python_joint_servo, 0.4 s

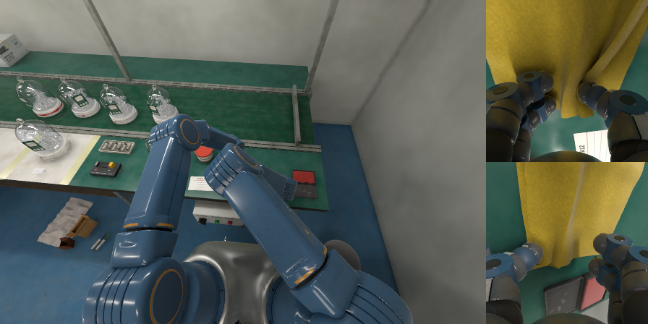R joints -47 97 -51 113 -31 -38 76, 465 -110 38, 44 0 -90, 90 0 44, 49, tips 0 -36 116, 15 35 117, -15 35 117. L joints 6 80 9 73 -49 40 39, 524 96 24, -5 0 -100, -100 0 5, 22, tips 0 22 115, 15 -22 117, -15 -23 116. Torso joints 276. Camera 50 8 848, 56 6 -83, 10 -99 0
right.servo_j([-0.822, 1.689, -0.898, 1.974, -0.540, -0.660, 1.326])
right.gripper.move(0.049)
right.move_thumb(0.000, -0.036, 0.116)
right.move_index(0.015, 0.035, 0.117)
right.move_middle(-0.015, 0.035, 0.117)
left.servo_j([0.099, 1.396, 0.158, 1.281, -0.863, 0.695, 0.677])
left.gripper.move(0.022)
left.move_thumb(0.000, 0.022, 0.115)
left.move_index(0.015, -0.022, 0.117)
left.move_middle(-0.015, -0.023, 0.116)
torso.move(0.276)

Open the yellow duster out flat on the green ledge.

right.servo_j([-0.822, 1.714, -0.898, 1.962, -0.512, -0.671, 1.319])
right.gripper.move(0.058)
right.move_thumb(0.000, -0.045, 0.118)
left.servo_j([0.104, 1.410, 0.169, 1.249, -0.852, 0.721, 0.655])
left.gripper.move(0.018)
left.move_thumb(0.000, 0.020, 0.114)
left.move_index(0.015, -0.020, 0.117)
left.move_middle(-0.015, -0.021, 0.116)
